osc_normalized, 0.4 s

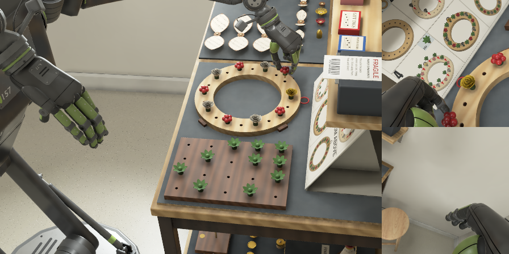R 446 -228 499, 0 0 -100, 100 0 0, 96, tips 15 -12 123, 21 106 124, 4 106 125, -13 107 122, -28 104 102. L 563 549 74, 2 -1 -100, -98 20 -2, 12, tips 15 -28 124, 15 -66 125, 7 -44 66, -10 -41 59, -22 -41 53. Base. Camera 1036 -837 1217, -37 63 -68, 90 43 -9

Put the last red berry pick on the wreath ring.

[0.002, 0.000, -0.001, 0.000, 0.000, 0.000, -1.00, 0.000, 0.000, 0.000, 0.000, 0.000, 0.000, 0.000, 0.000, 0.000, 0.000, 0.000, 0.000, 0.000, 0.000, 0.000, 0.011, -0.004, -0.076, 0.000, 0.000, 0.000, 1.00, -0.004, -0.009, -0.004, 0.001, 0.010, -0.003, 0.000, -0.006, -0.006, 0.000, 0.000, 0.000, 0.000, 0.000, 0.000, 0.000, 0.000, 0.000]
